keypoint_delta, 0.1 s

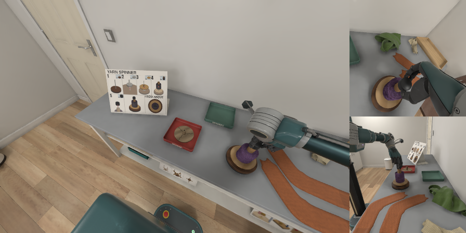R 354 456 244, -1 100 4, 99 0 14, 30, tips 14 23 124, 24 69 125, 6 67 125, -10 43 56, -22 42 50. Base. Camera 633, 0 75 67, 100 0 0

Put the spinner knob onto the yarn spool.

R499501501496499497505499501t500498500i500502500m500502500r500500500l500500500 B500500500
